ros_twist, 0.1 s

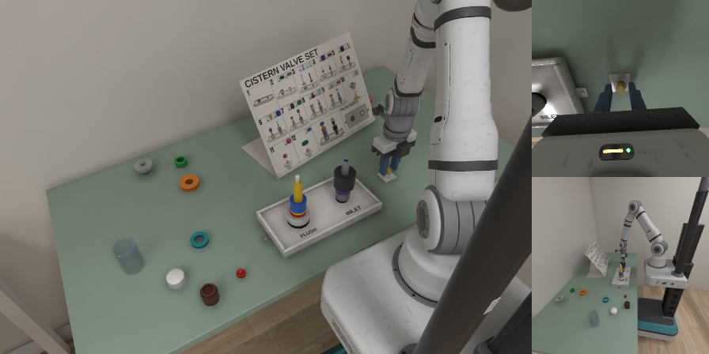R 409 -177 834, 0 0 -100, 5 -100 0, 30. Base. Camera -195 442 1627, 66 -27 -70, -43 -90 -7

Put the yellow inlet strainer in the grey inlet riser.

twist: {linear: {x: 0.000, y: 0.000, z: -0.004}, angular: {x: 0.00, y: 0.00, z: 0.00}}
gripper: {position: 0.000}
cmd_vel: {linear: {x: 0.000, y: 0.000}, angular: {z: 0.00}}
